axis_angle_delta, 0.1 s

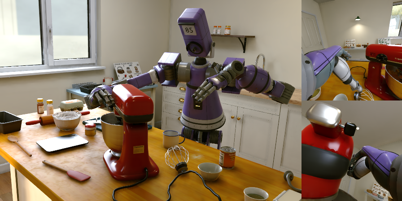R 674 -220 264, 48 80 -36, 42 15 90, 8, tips 15 34 124, 25 58 126, 6 56 125, -10 43 56. L 561 128 316, 32 -54 -78, -94 -7 -34, 96, tips 15 12 123, 21 -105 125, 4 -106 126, -12 -107 122. Base. Camera 1748 428 587, -89 -38 -23, -40 92 3

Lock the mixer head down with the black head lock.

right position: -0.2 -0.2 0.2; rotation: -0.67 -0.29 0.68 0.2; gripper: 0.0; thumb: 0.4 1.3 -0.4; index: -0.4 -1.1 -0.4; middle: 0.0 -0.3 -0.1; ring: 0.0 0.0 0.0
left position: -0.2 0.0 0.1; rotation: 0.12 -0.99 -0.02 0.1; thumb: 0.0 0.1 0.0; index: 0.0 -0.1 -0.1; middle: 0.0 0.0 0.0; ring: -0.1 0.0 0.0
